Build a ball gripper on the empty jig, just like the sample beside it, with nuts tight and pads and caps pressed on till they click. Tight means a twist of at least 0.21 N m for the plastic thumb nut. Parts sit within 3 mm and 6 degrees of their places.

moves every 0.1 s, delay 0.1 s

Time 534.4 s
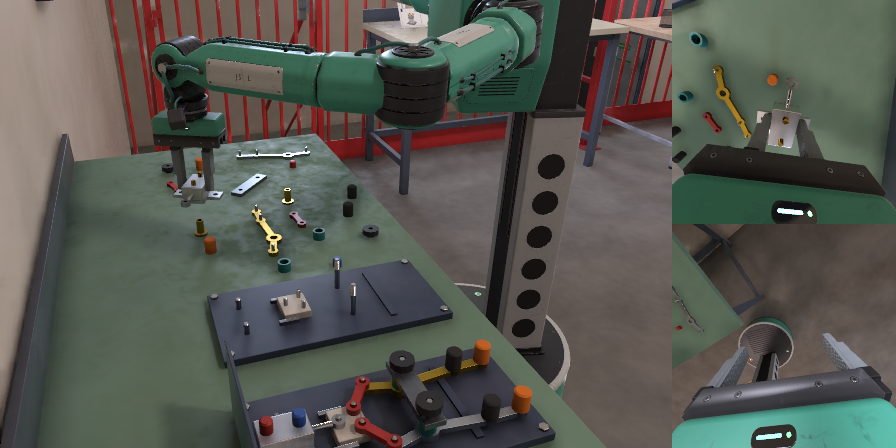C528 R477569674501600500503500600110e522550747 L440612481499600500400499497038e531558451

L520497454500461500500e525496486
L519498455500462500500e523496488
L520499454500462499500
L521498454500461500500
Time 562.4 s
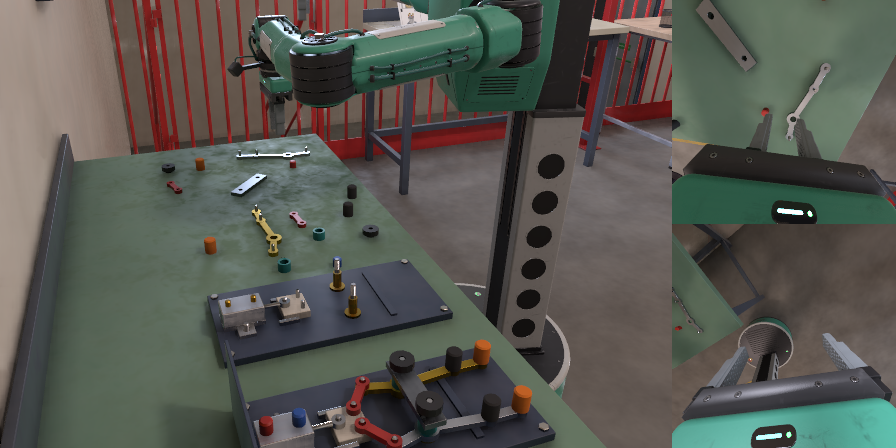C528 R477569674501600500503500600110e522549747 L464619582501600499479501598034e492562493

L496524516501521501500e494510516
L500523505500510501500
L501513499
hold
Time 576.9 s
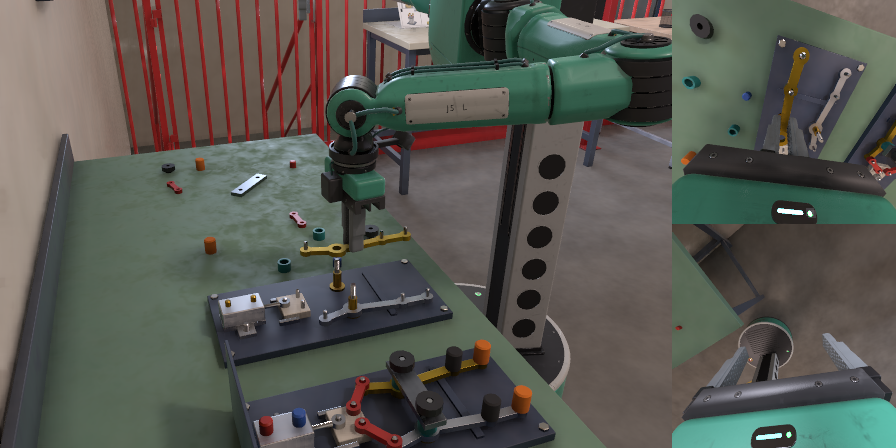C528 R477569674501600500503500600110e522550747 L505618444501600500540500408011e597552438

hold
hold
L501500501
L501502501
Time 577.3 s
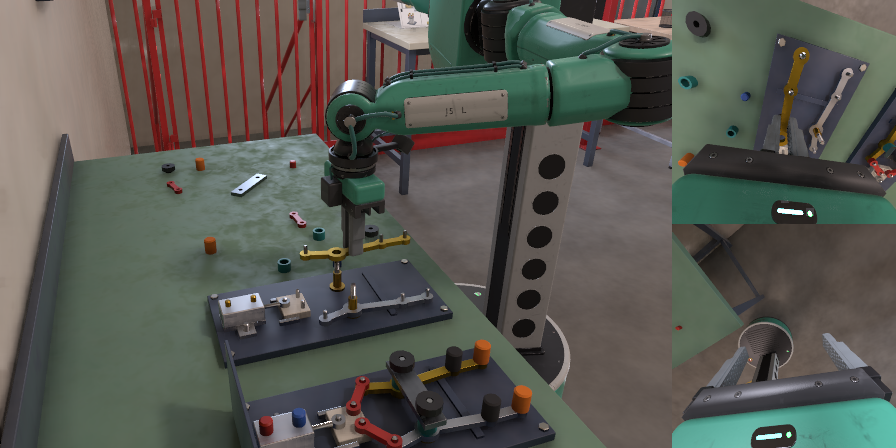C528 R477569674501600500503500600110e522550747 L505619444501600500540500408011e597552438

L501505501
L501508500
L501509500500500501500
L501509501
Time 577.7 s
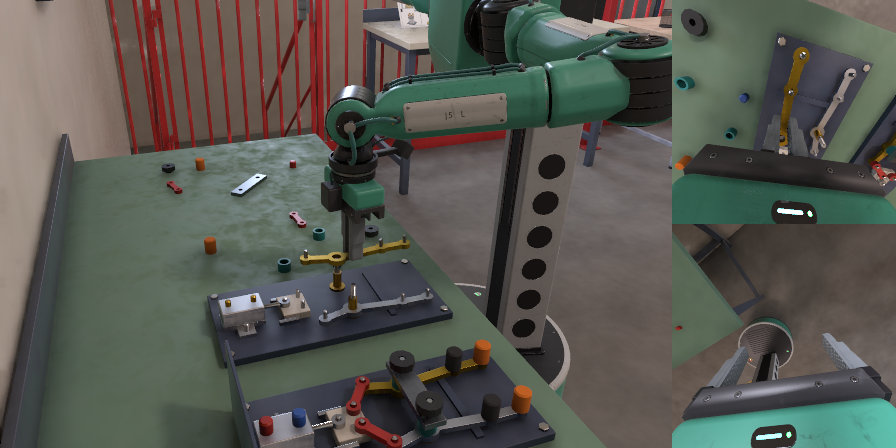C528 R477569674501600500503500600110e522550747 L505621444501600500540500408011e597552438

L501506501
L501503501
L501502501
L501502500
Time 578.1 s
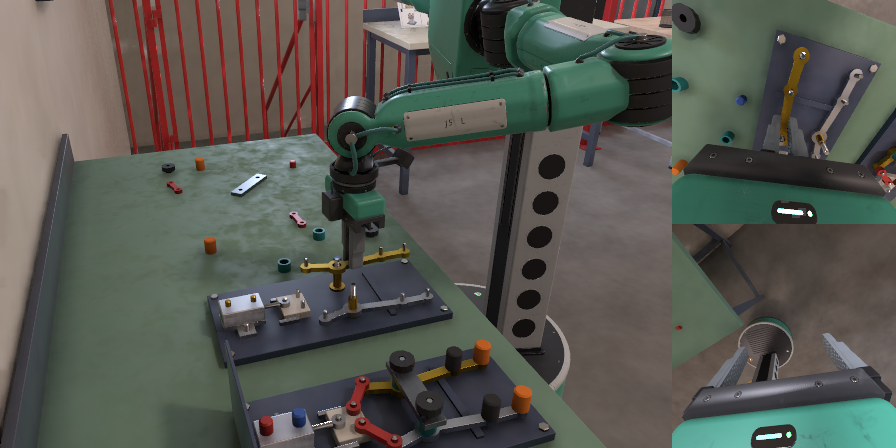C528 R477569674501600500503500600110e522550747 L505625444500600500540500408011e597552438

L501502500
L501501501
L500500501
L500500500
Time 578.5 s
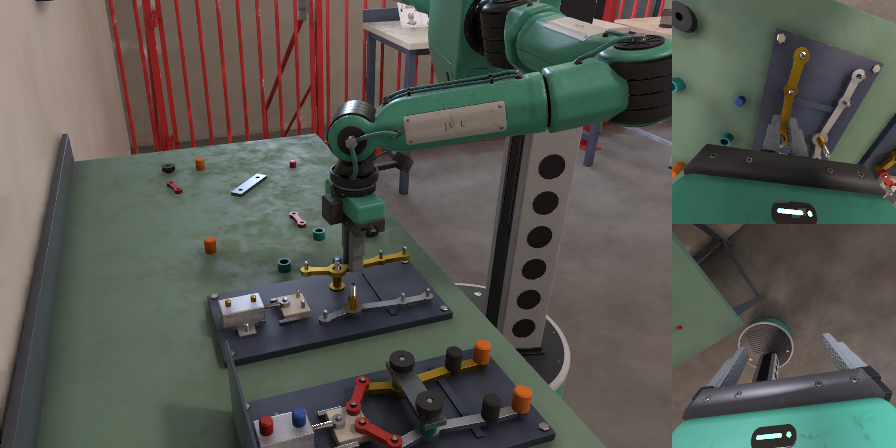C528 R477569674501600500503500600110e522550747 L505626444500600500540500408011e597552438

L501501500
L502501501
L502501501
L501501501
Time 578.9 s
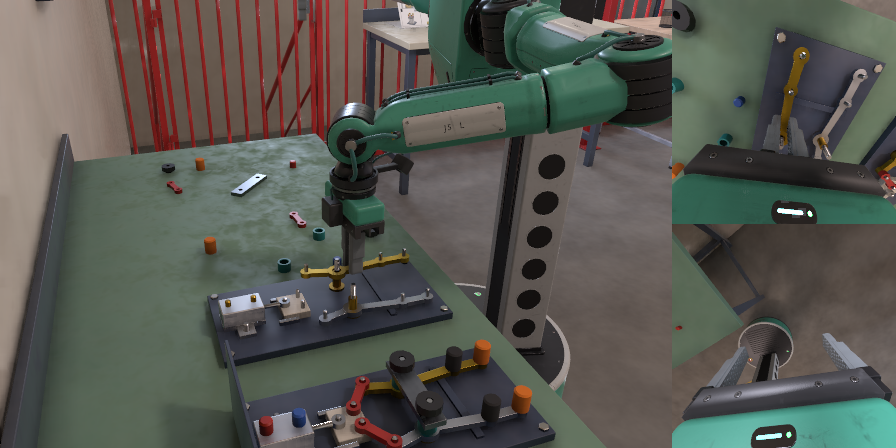C528 R477569674501600500503500600110e522550747 L505627444500600500540500408011e596552438

hold
hold
L500499500
hold
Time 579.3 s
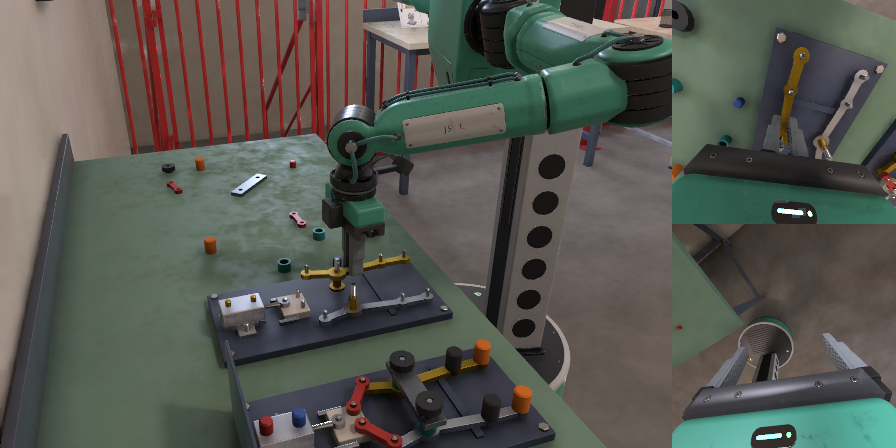C528 R477569674501600500503500600110e522550747 L505627444500600500540500408011e596552438

L501500501
L501504501
L501507500
L501508500
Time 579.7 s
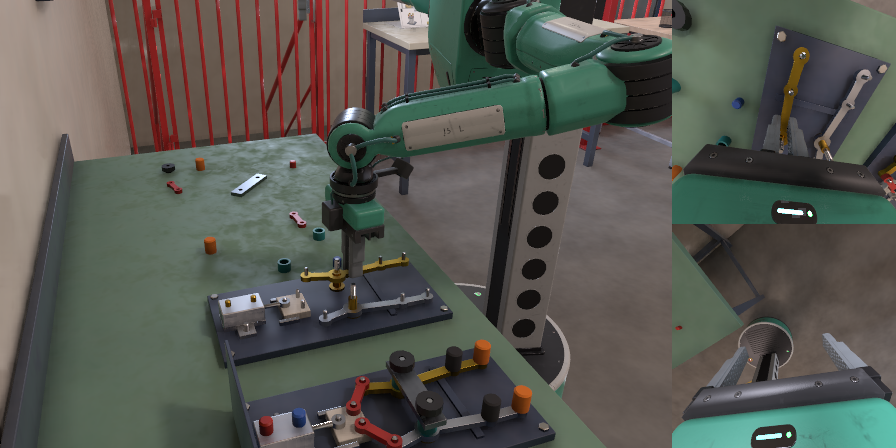C528 R477569674501600500503500600110e522550747 L505629444500600500540500408011e596552438

L501506501
L501504501
L501502501500500500515
L501500501500500500508
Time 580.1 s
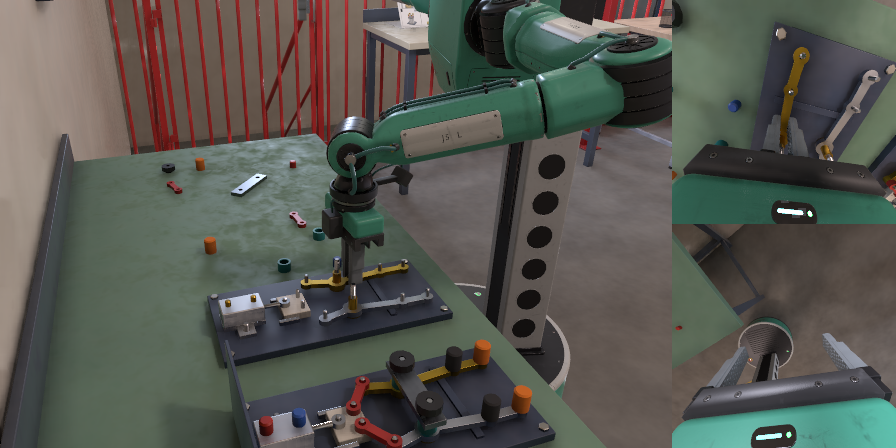C528 R477569674501600500503500600110e522550747 L505632444500600500540500408023e595552438

hold
hold
hold
hold
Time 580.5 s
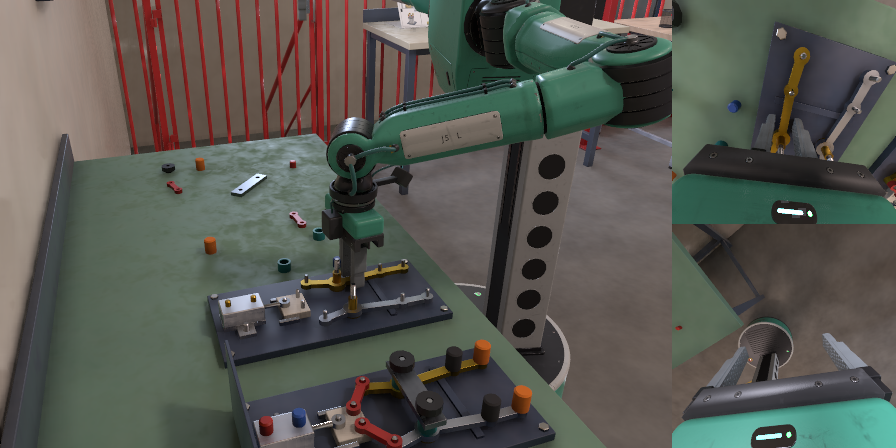C528 R477569674501600500503500600110e522550747 L505632444500600500540500408021e595553438

L501497501
L501488500
L501476501500500500514
L499464504500501500500e503502500
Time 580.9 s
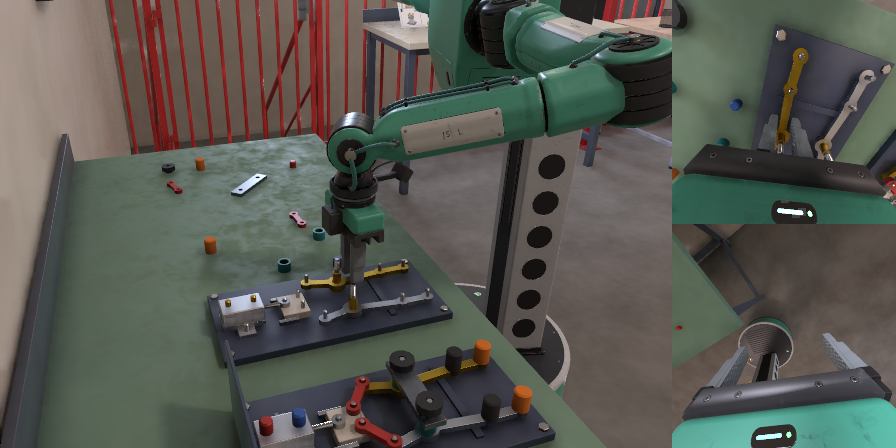C528 R477569674501600500503500600110e522550747 L505629444500600500540500408021e596552438

Re501497501 L496460511500503500500e499503499
L489472527500512500500e487504498
L483488542500522500500
L480498548500530499500
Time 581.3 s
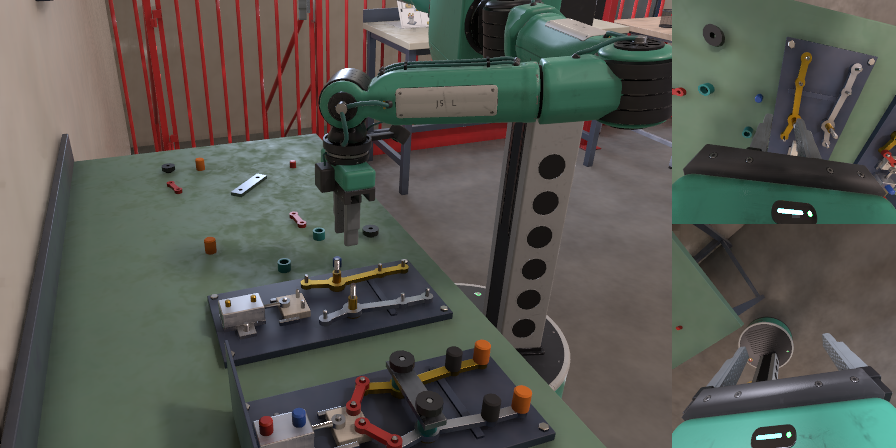C528 R477569674500600500503500600110e522549747 L502616452500600500528500404033e595553438

L480499549500535500500
L481499549500536500500
L482499550500536500500
L482499550500535500500
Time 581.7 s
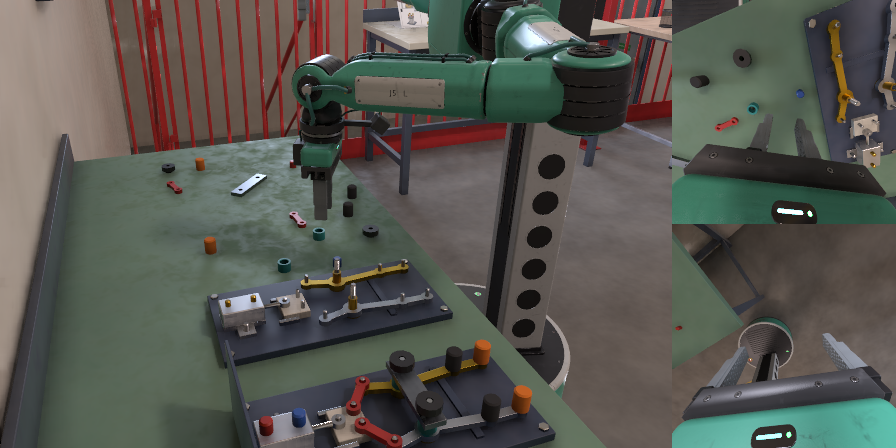C528 R477569674501600500503500600110e522549747 L492616472500600500477500403033e581555437

L481500550500535500500e455503505
L482504549501536500500e455502508
L483508545501535500500
L487517536500533500500
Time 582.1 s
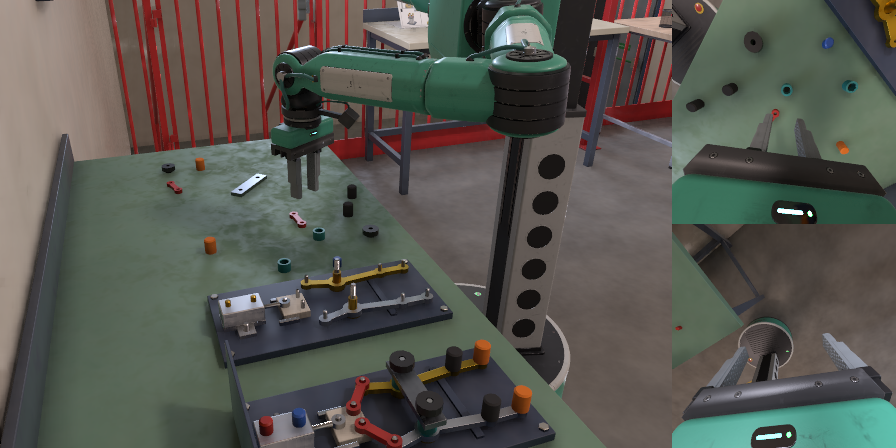C528 R477569674501600500503500600110e522549747 L483618496500600500426500432033e557557440

L491524525500529500500
L497525512500518501500
L500521504501508501500
L502512501
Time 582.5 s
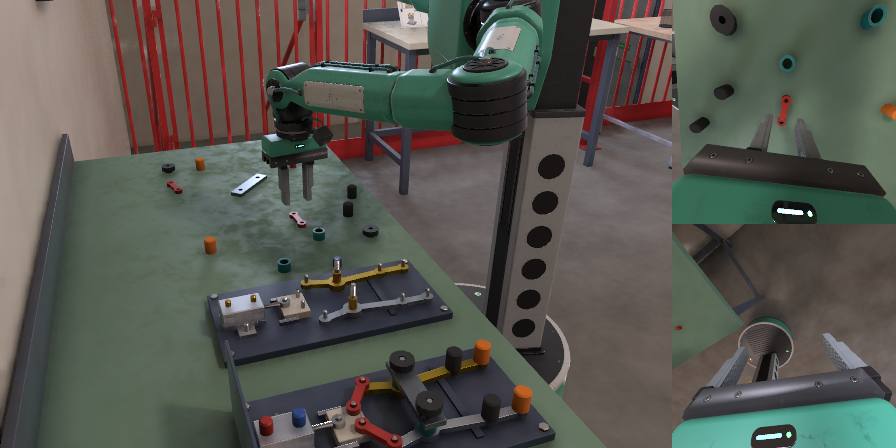C528 R477569674501600500503500600110e522549747 L480628502500600500410500457033e551561442

hold
hold
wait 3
L501499499
hold
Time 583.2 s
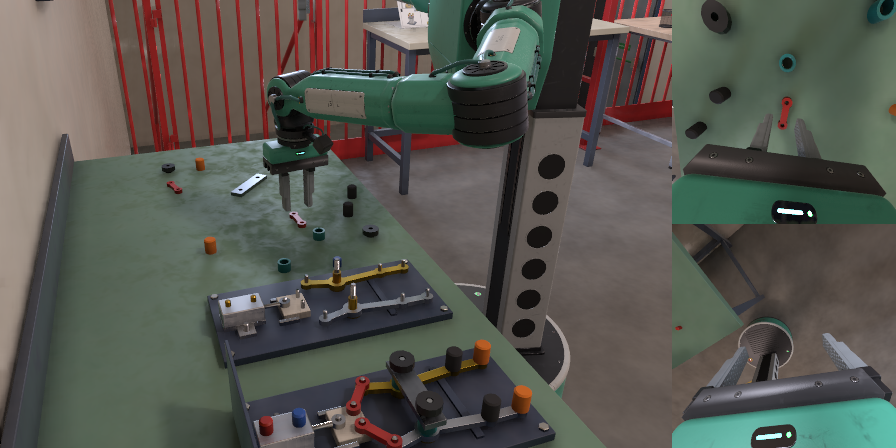C528 R477569674501600500503500600110e522549747 L480629503500600500410500457033e551561442

hold
hold
L501505500
L501511500499500500500
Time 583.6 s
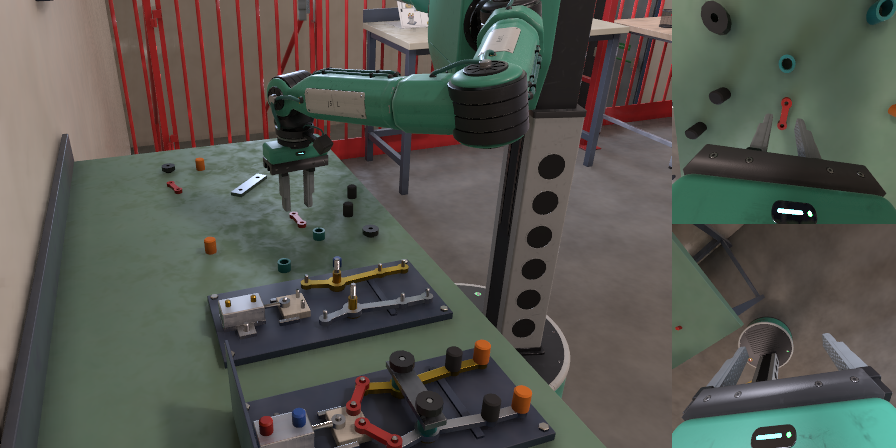C528 R477569674501600500503500600110e522549747 L480629502500600500410500457033e551561442

L501514500
L500513501
L500509501
L501504500500500500467
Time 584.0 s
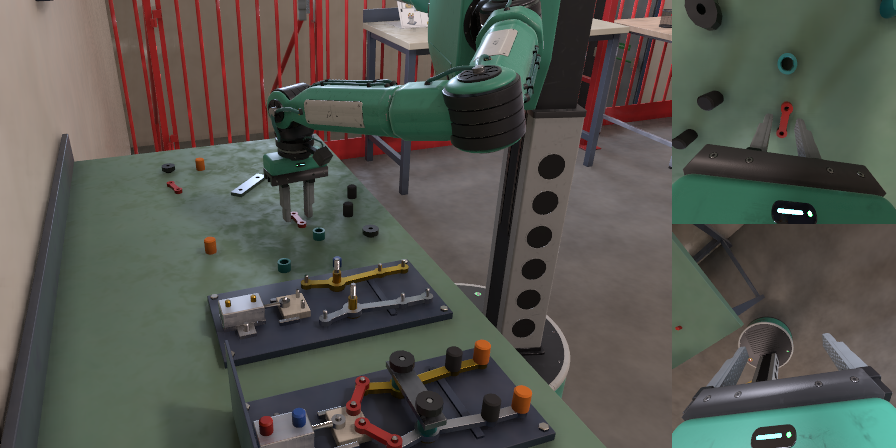C528 R477569674501600500503500600110e522549747 L480635502500600499410500457033e550563443

hold
L501500500
hold
L501497500
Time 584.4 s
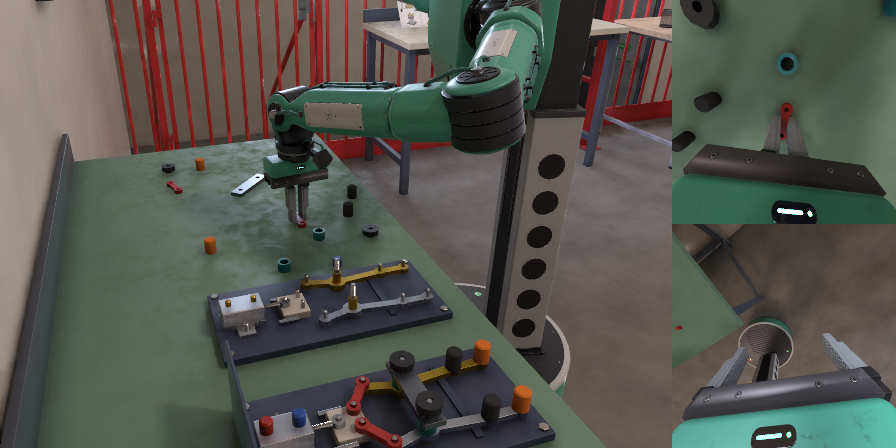C528 R477569674501600500503500600110e522549747 L480636502500600499410500457010e550563443

L501487499
L501475496500499500500e503491498
L503464484500495500500e512486495
L505459470500492500500
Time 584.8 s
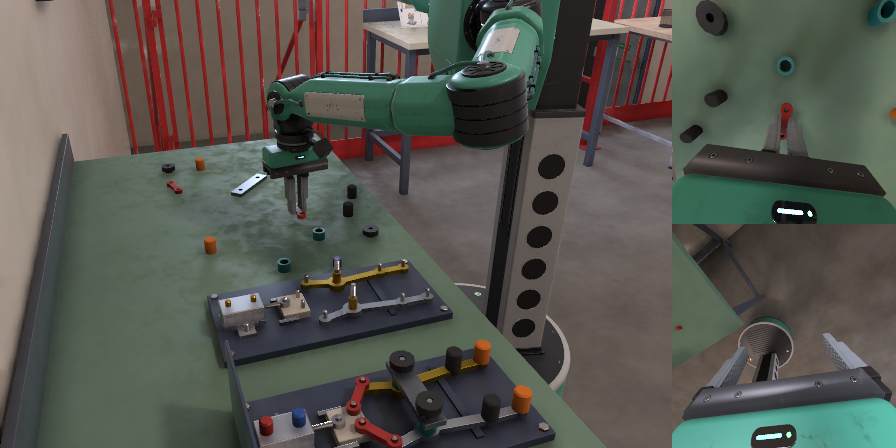C528 R477569674501600500503500600110e522549747 L480629501500600499410500456010e551561442

L506466454500491500500
L507478443500490500500
L507488438500490500500
L508495437500490500500
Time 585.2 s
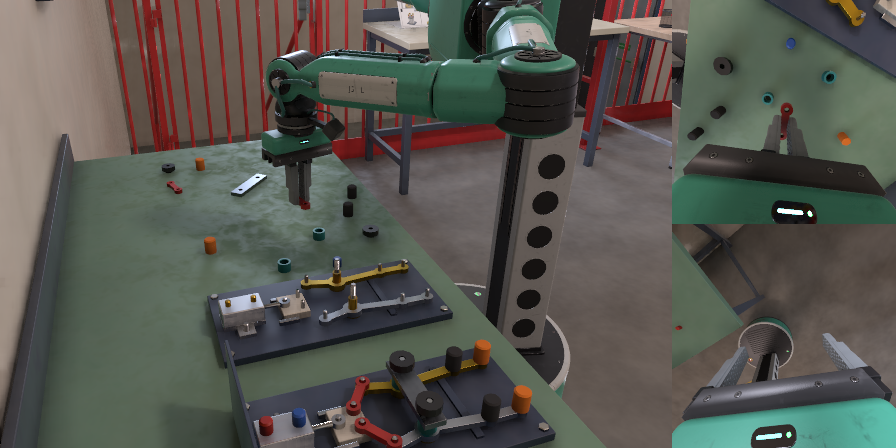C528 R477569674500600500503500600110e522549747 L483616480500600500418500443010e564557439

L508499437500490500500
L508499436499489500500
L507499439499490500500
L507500440499490500500
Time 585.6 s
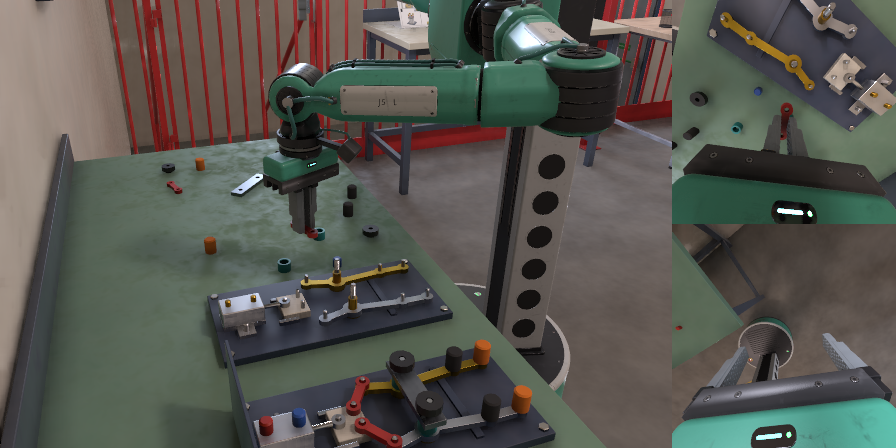C528 R477569674501600500503500600110e522549747 L487616449500600500428501430010e579555437

L507501440499490501500
L507501441499490501500
L506509453499492500500
L505519468499494500500
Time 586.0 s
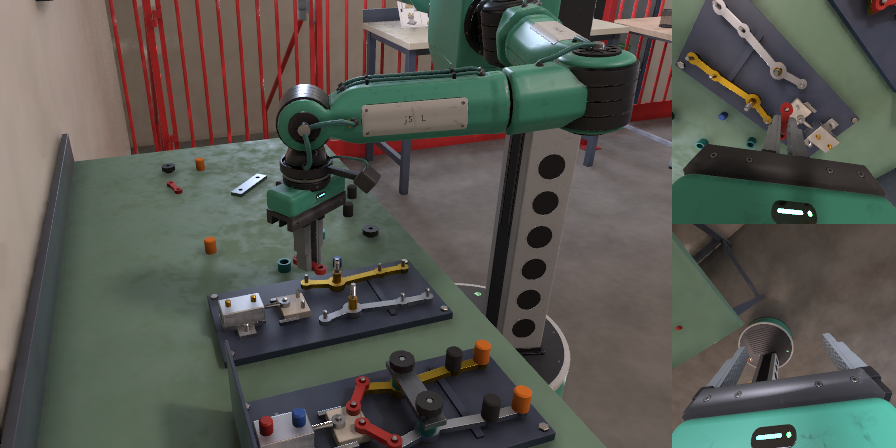C528 R477569674500600500503500600110e522549747 L490618425500600500439500421010e582555437

L503521485
L502517496
L501509501
hold
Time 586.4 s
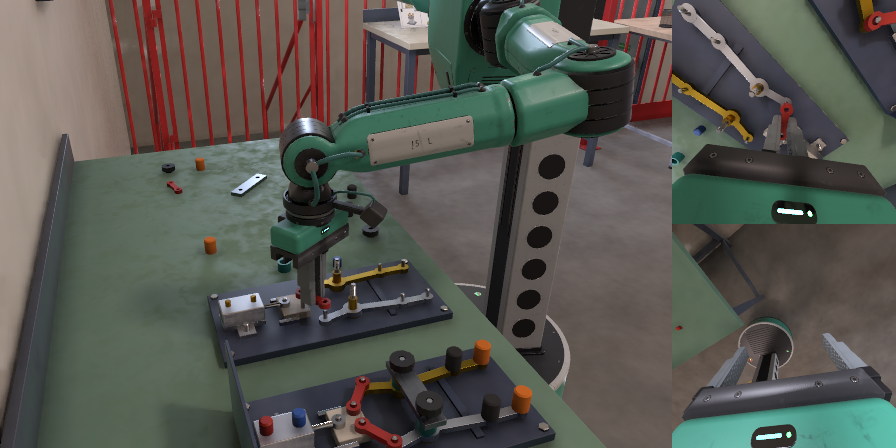C528 R477569674501600500503500600110e522549747 L491626420500600500441500419010e581555437

hold
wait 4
L500498502
hold
L501499501
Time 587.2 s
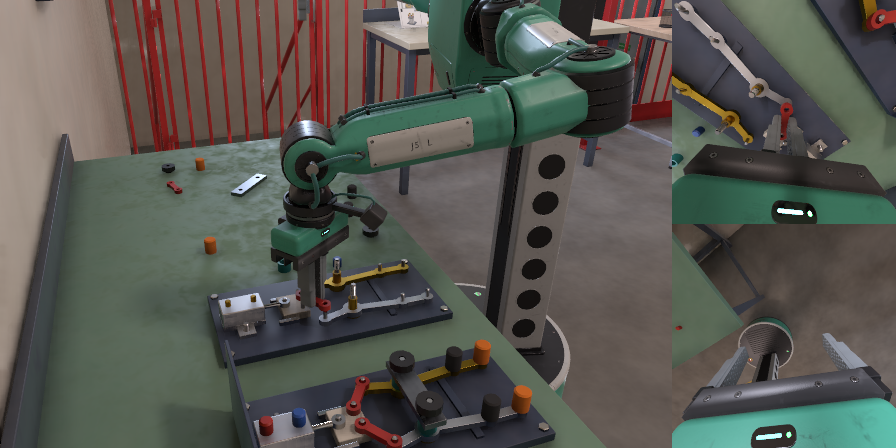C528 R477569674501600500503500600110e522549747 L490626421500600500441500419010e581555437

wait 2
L501499501
L501500501500502500500
L502501500
L502502500
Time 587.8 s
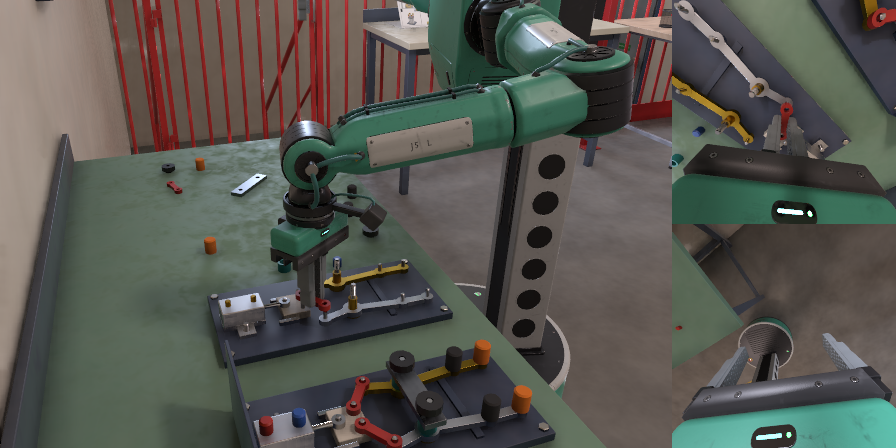C528 R477569674501600500503500600110e522549747 L490626421500600500440500420010e581555437

L502501501
L501500501
L501500500
L501500499
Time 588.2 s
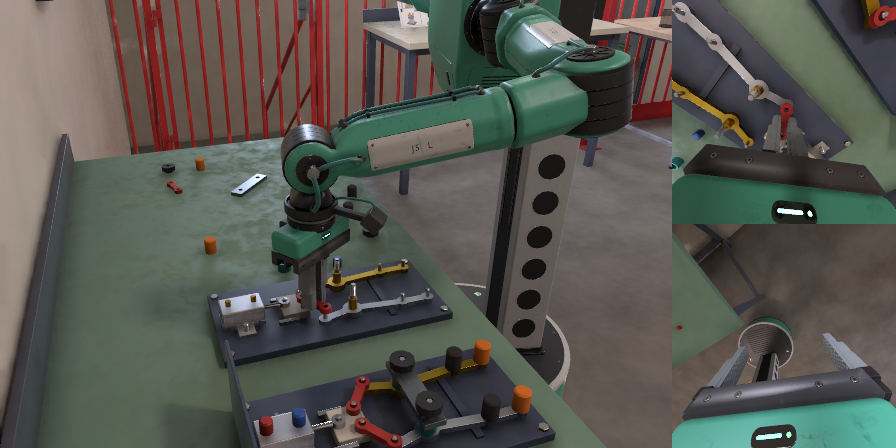C528 R477569674501600500503500600110e522549747 L491627421500600500439500420010e581556437

L502500500
L502501501
L501503501
L500504501
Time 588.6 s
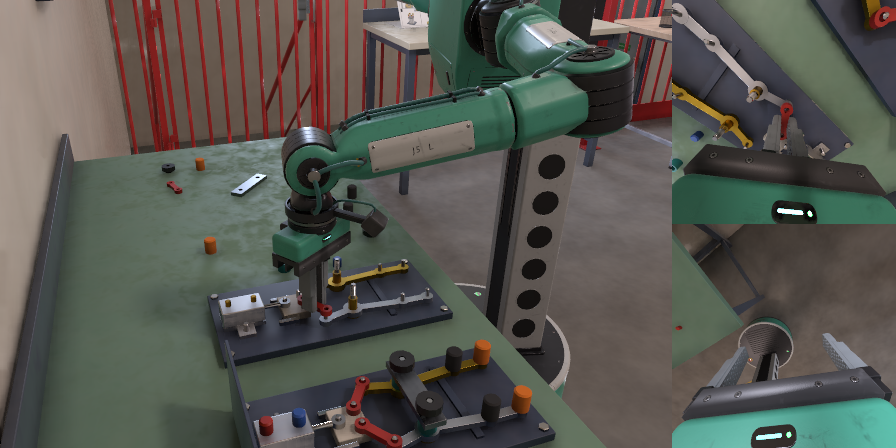C528 R477569674501600500503500600110e522549747 L491628420500600500439500420010e581556437

L500504501
L501503501
L501502501
hold
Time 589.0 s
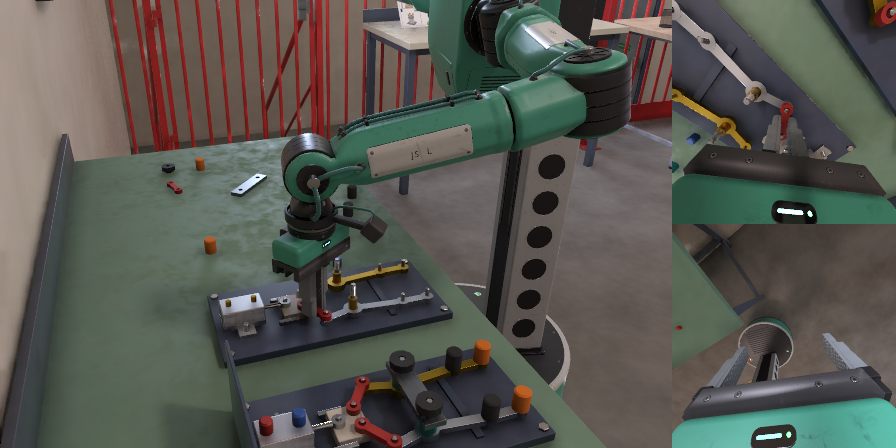C528 R477569674501600500503500600110e522549747 L491630420500600500439500420010e581556437

hold
hold
L501500501500500500515
L501500501500500500508
hold
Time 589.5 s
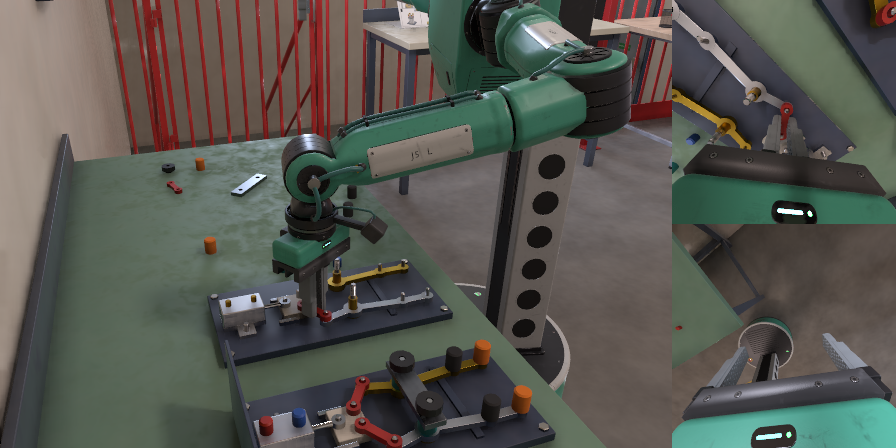C528 R477569674501600500503500600110e522549747 L491630420500600500440500420024e581556437

hold
hold
hold
L501492500500500500515
L501480501
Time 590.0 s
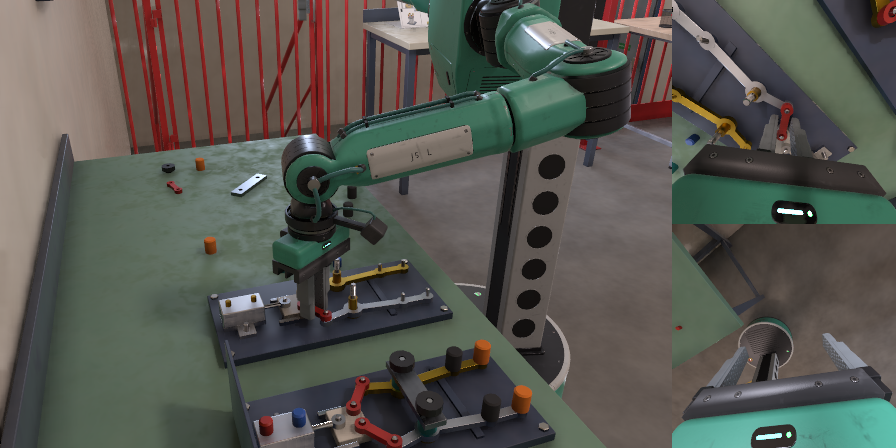C528 R477569674501600500503500600110e522549747 L491630420500600500439500420018e581556437

L496471510
L486467525500502500500
L476472538500503500500
Re500500499 L469485548500503500500e470500502
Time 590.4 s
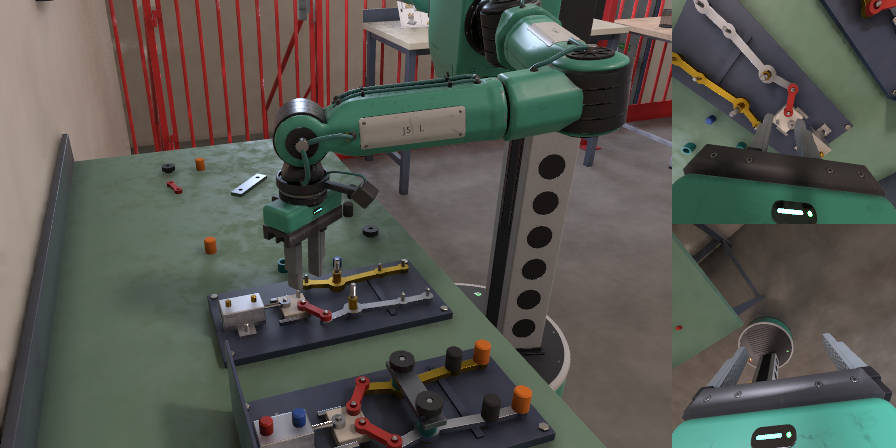C528 R477569674500600500503500600110e522549747 L487618427500600500438500422033e580555437

L467495553500503500500e464501503
L466498556500504500500e461501505
L466500558500504500500
L465499557500504500500
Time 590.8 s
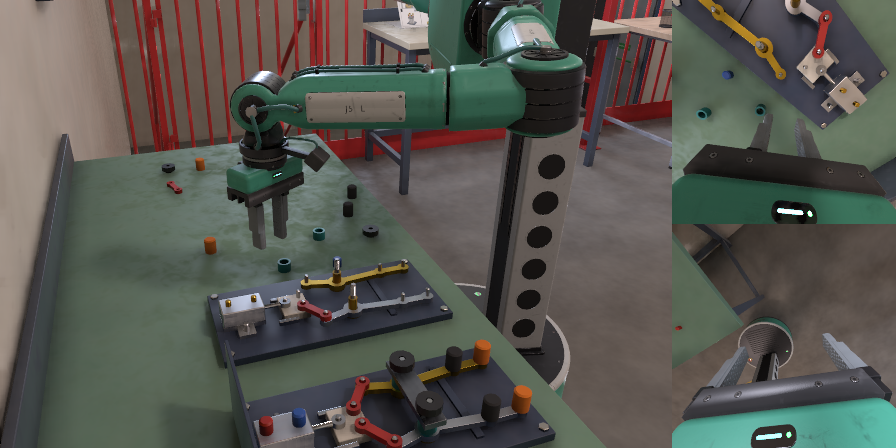C528 R477569674501600500503500600110e522549747 L471616450500600500434500425033e566556438

L467500556501504500500
L469499554501504500500
L469498554500504501500
L468498555500503501500e453502522
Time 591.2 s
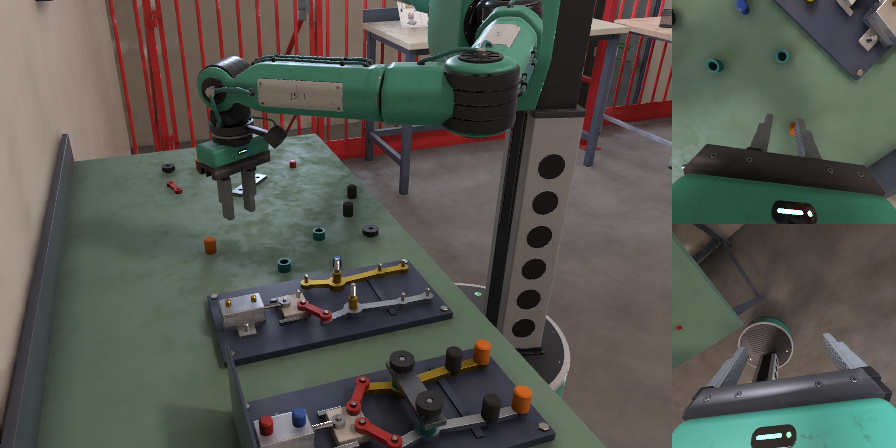C528 R477569674501600500503500600110e522549747 L456616474501600500430500429033e547558443

L467499555500503500500e451500526
L466499553500504500500e452499529
L466499552500504501500
L466497553500504501500
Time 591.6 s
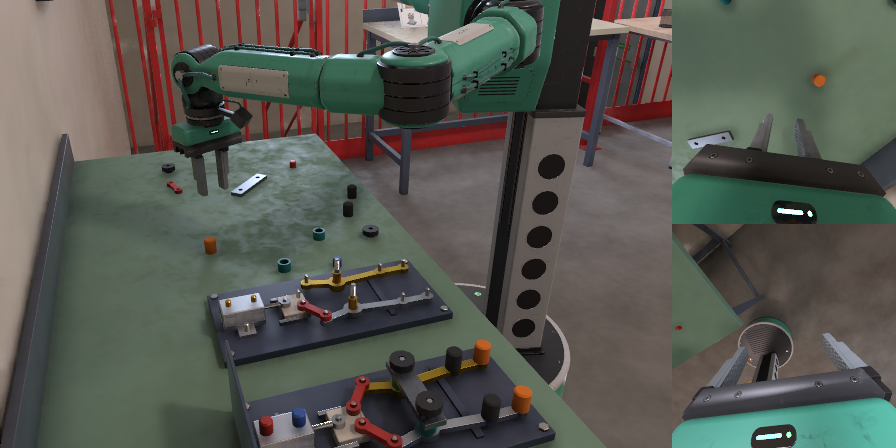C528 R477569674501600500503500600110e522550747 L439616499500600500426500433033e522558457

L466498554500504500500
L465499554500504500500
L465500554500504501500e459499548
L465501553500504501500
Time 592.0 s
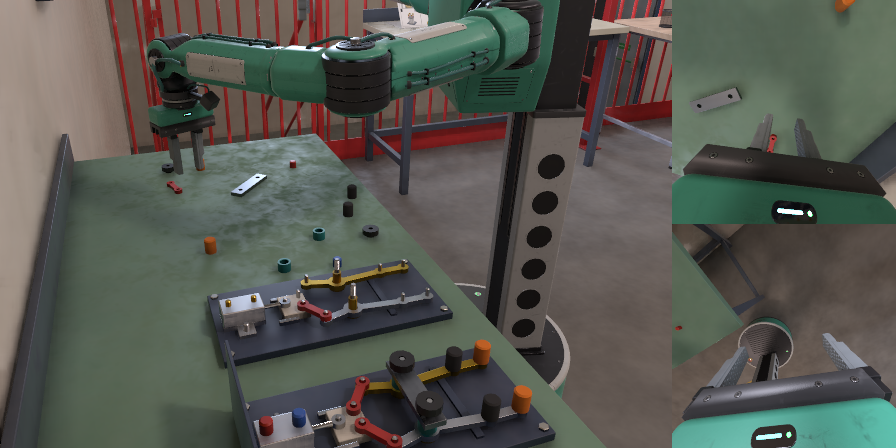C528 R477569674501600500503500600110e522550747 L425616520501600500422501437033e508559470

L469507548500503501500
L476519538500503501500
L485526524500503501500
L494528511
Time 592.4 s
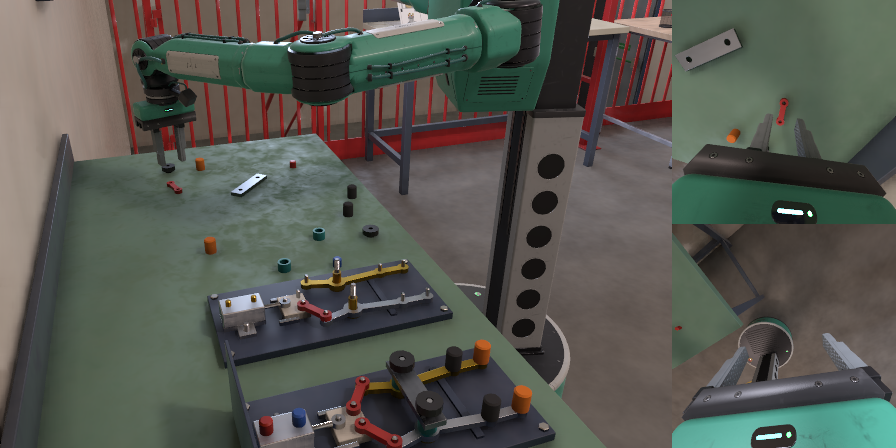C528 R477569674501600500503500600110e522549747 L412623540501600499419500442033e492562493

L499521501
L501510498
hold
hold
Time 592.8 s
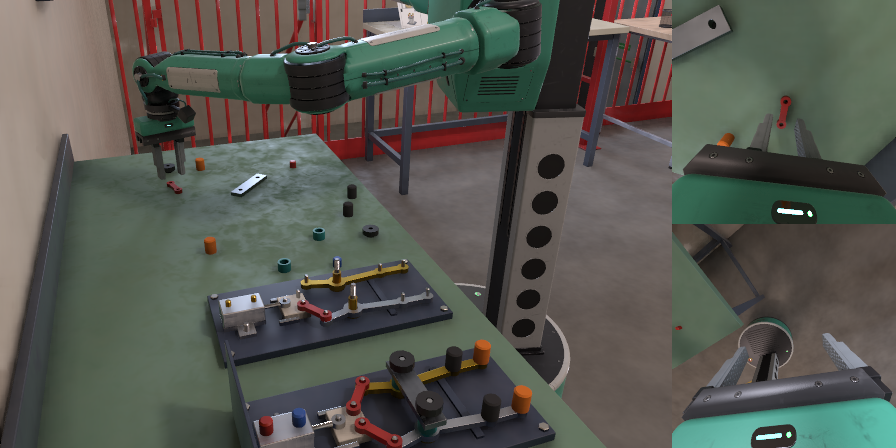C528 R477569674501600500503500600110e522549747 L411629541500600499419500442033e492565495

hold
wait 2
L502499498
L502500498
hold
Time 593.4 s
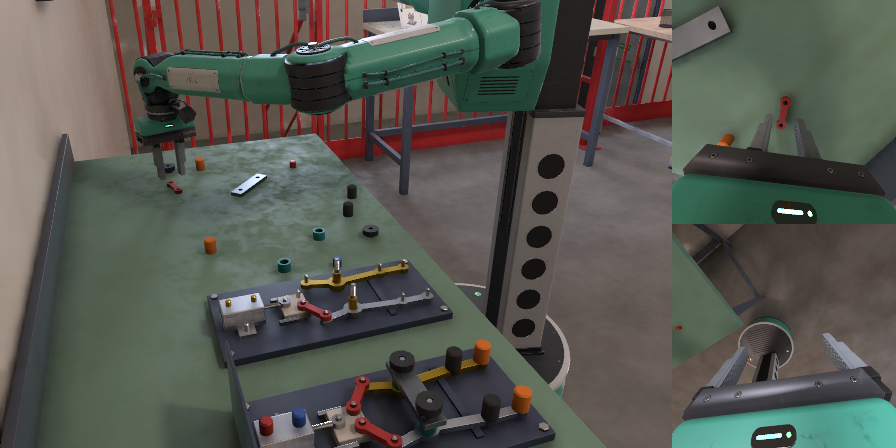C528 R477569674501600500503500600110e522549747 L411629540500600499419500442033e492566494

L501499499
hold
hold
L502504500501500500500
L502510501
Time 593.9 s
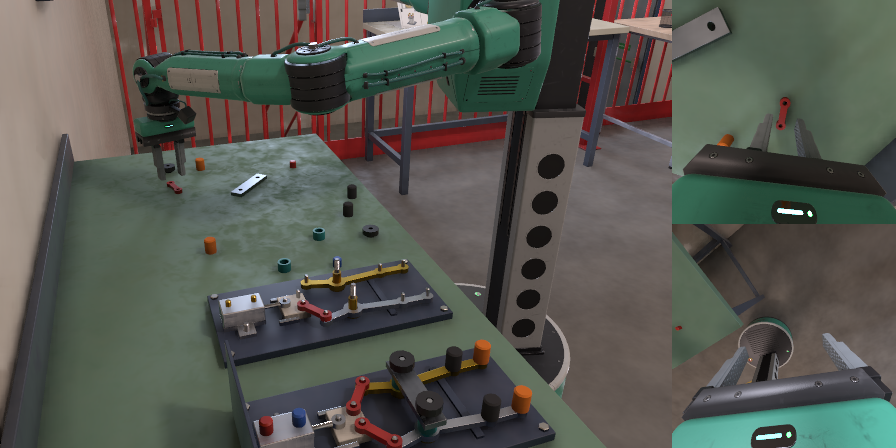C528 R477569674501600500503500600110e522549747 L411629540500600500419500442033e492566494

L502513500e498505505
L502512499
L502509499
L501507499500500500467
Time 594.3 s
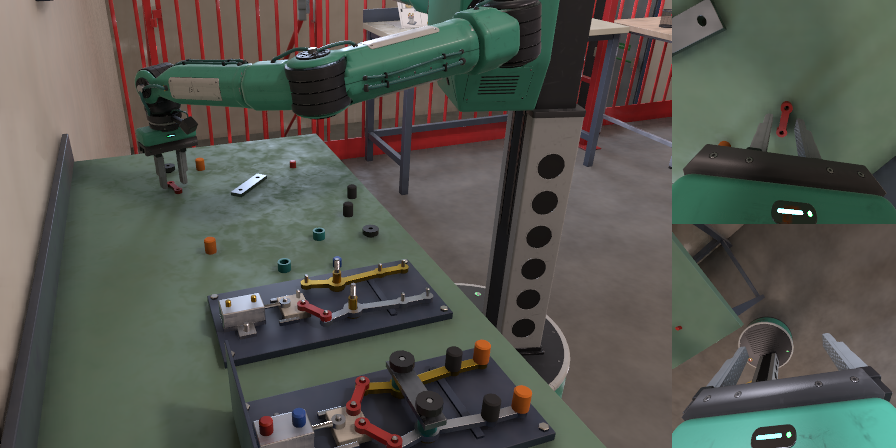C528 R477569674501600500503500600110e522549747 L412635540500600500419500442033e493568494

hold
hold
hold
L502498499
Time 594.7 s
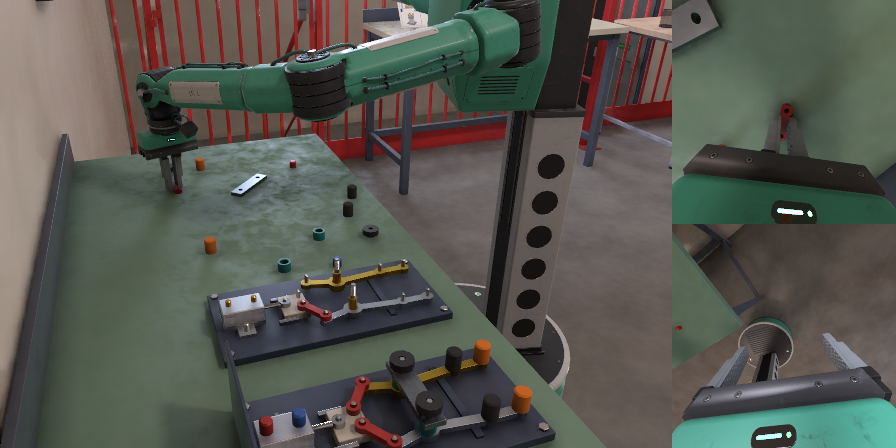C528 R477569674501600500503500600110e522549747 L412636540500600500419500442010e493569495

L502487499
L504474497500502500500
L511463487500506500500
L519459475500509500500e512480472
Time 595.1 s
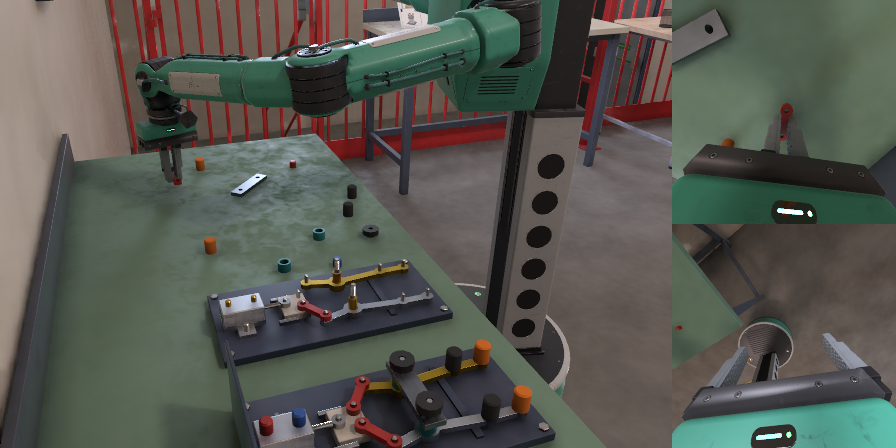C528 R477569674501600500503500600110e522549747 L413629539500600500417500444010e493566493

L527466461500511500500e521482461
L533477450500512500500e531489453
L537488445501513499500e537495452
L538495444500513499500e540498455
